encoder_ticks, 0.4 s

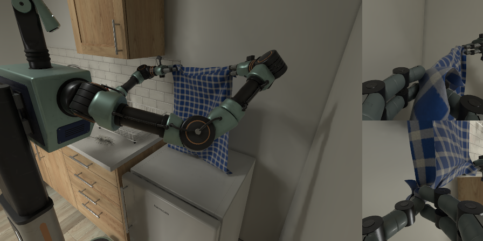R joints 49 65 71 115 -83 -137, 586 -486 544, 67 70 -24, -72 70 2, 0, tips 0 -6 146, 12 4 148, -12 3 147. L joints 56 -17 63 77 -65 27, 683 -136 509, 23 -96 17, -97 -23 0, 0, tips 0 6 147, 12 -5 147, -12 -6 148. Torso joints 792. Camera -232 -759 683, 76 50 -41, 56 -83 2
2604,2784,2852,3352,1108,494,0,0,-6,146,12,4,148,-12,3,147,2680,1850,2760,2925,1304,2357,0,0,6,147,12,-5,147,-12,-6,148,792

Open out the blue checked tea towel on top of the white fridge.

2625,2733,2834,3297,1214,500,0,0,17,132,12,-17,137,-12,-15,137,2725,1833,2687,2893,1430,2343,0,0,-21,131,12,15,136,-12,14,137,792
